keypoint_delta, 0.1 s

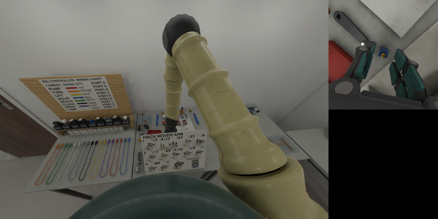R 50 793 465, 0 100 1, 55 1 -84, 40. Base. Head -5 45. Camera 854, 0 71 71, 100 0 0

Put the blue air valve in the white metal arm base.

R499506500498500504503500497 B500500500
